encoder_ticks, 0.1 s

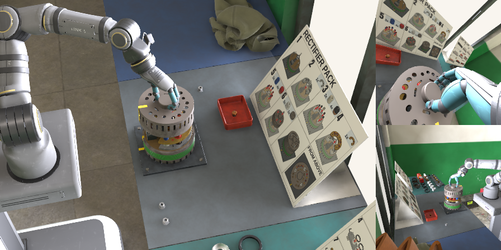R joints 88 -53 69 115 35 55 22, 444 -4 198, 0 0 -100, 66 -75 0, 35, tips 12 14 105, 21 63 106, 5 60 106. Torso joints 494. Base. Camera 315 -1001 1279, 12 64 -76, 98 -21 -2
3048,1444,2832,3361,2444,2678,2304,35,12,14,105,21,63,106,5,60,106,494,0,0,2048

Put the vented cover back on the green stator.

3051,1436,2846,3374,2450,2667,2317,21,15,37,100,19,48,102,5,53,104,494,0,0,2048
